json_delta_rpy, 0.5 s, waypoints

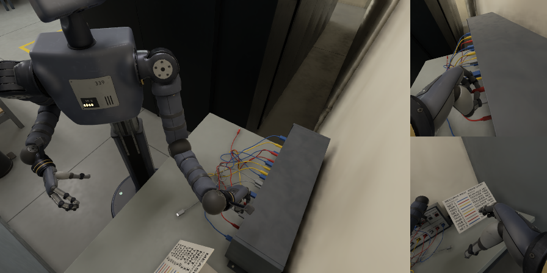R 313 -116 243, 22 86 -46, 97 -14 20, 96, tips 15 -12 123, 21 106 124, 4 106 125, -13 107 122, -28 104 102. L 466 457 168, 25 35 -90, 79 -62 -2, 0, tips 12 -37 106, 19 -56 110, 7 -46 62, -10 -44 56, -22 -42 51. Base. Camera 749 209 979, -62 16 -77, 22 98 3

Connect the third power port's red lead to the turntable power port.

{"right": {"position": {"x": 2.0, "y": 0.7, "z": -0.9}, "rotation": {"roll": 0.0, "pitch": 0.1, "yaw": 0.0}, "thumb": {"thumb_x": -0.1, "thumb_y": 0.1, "thumb_z": 0.0}, "index": {"index_x": 0.0, "index_y": -0.1, "index_z": 0.0}, "middle": {"middle_x": 0.0, "middle_y": -0.1, "middle_z": 0.0}, "ring": {"ring_x": 0.0, "ring_y": -0.1, "ring_z": 0.0}, "little": {"little_x": 0.0, "little_y": -0.1, "little_z": 0.1}}, "left": {"position": {"x": -3.0, "y": -3.1, "z": 0.0}, "rotation": {"roll": -0.4, "pitch": 0.5, "yaw": 0.2}, "grip": 0.06, "thumb": {"thumb_x": -1.0, "thumb_y": 5.3, "thumb_z": 0.3}, "index": {"index_x": -1.3, "index_y": -5.9, "index_z": 0.4}, "middle": {"middle_x": 0.0, "middle_y": 0.3, "middle_z": -0.4}, "ring": {"ring_x": -0.1, "ring_y": 0.0, "ring_z": 0.0}, "little": {"little_x": 0.5, "little_y": 0.0, "little_z": 0.0}}, "base": {"forward": 0.4, "left": 0.0, "turn_left": 0.0}}
